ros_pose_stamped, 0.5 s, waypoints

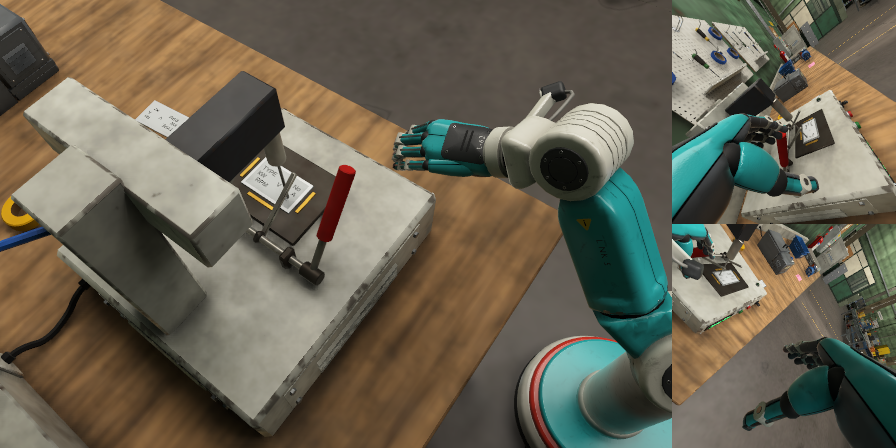R 341 65 379, 0 0 -100, 100 0 0, 63, tips 10 -8 81, 14 69 82, 3 70 83, -8 70 80, -19 69 68. L 443 255 272, 37 -16 -91, -89 -35 -30, 51, tips 10 -1 83, 14 -62 83, 3 -62 83, -8 -63 80, -19 -64 70. Camera 292 558 715, 36 -35 -87, -79 -61 -8
right_pose: {position: {x: 0.3410, y: 0.0652, z: 0.3788}, orientation: {x: -0.708, y: -0.706, z: 0.001, w: 0.000}}
right_gripper: {position: 0.0634}
right_thumb: {thumb_x: 0.0098, thumb_y: -0.0076, thumb_z: 0.0813}
right_index: {index_x: 0.0139, index_y: 0.0694, index_z: 0.0821}
right_middle: {middle_x: 0.0026, middle_y: 0.0698, middle_z: 0.0827}
right_ring: {ring_x: -0.0083, ring_y: 0.0701, ring_z: 0.0803}
right_little: {little_x: -0.0186, little_y: 0.0686, little_z: 0.0676}
left_pose: {position: {x: 0.4435, y: 0.2554, z: 0.2721}, orientation: {x: -0.795, y: 0.570, z: -0.204, w: 0.042}}
left_gripper: {position: 0.0513}
left_thumb: {thumb_x: 0.0095, thumb_y: -0.0009, thumb_z: 0.0827}
left_index: {index_x: 0.0139, index_y: -0.0620, index_z: 0.0831}
left_middle: {middle_x: 0.0027, middle_y: -0.0623, middle_z: 0.0827}
left_ring: {ring_x: -0.0082, ring_y: -0.0635, ring_z: 0.0802}
left_little: {little_x: -0.0187, little_y: -0.0636, little_z: 0.0698}

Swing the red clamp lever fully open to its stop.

right_pose: {position: {x: 0.3410, y: 0.0648, z: 0.3785}, orientation: {x: -0.708, y: -0.706, z: 0.001, w: 0.000}}
left_pose: {position: {x: 0.4543, y: 0.2807, z: 0.2699}, orientation: {x: -0.810, y: 0.527, z: -0.253, w: 0.053}}
left_gripper: {position: 0.0546}
left_thumb: {thumb_x: 0.0095, thumb_y: 0.0016, thumb_z: 0.0823}
left_index: {index_x: 0.0139, index_y: -0.0629, index_z: 0.0830}
left_middle: {middle_x: 0.0027, middle_y: -0.0627, middle_z: 0.0827}
left_ring: {ring_x: -0.0083, ring_y: -0.0638, ring_z: 0.0803}
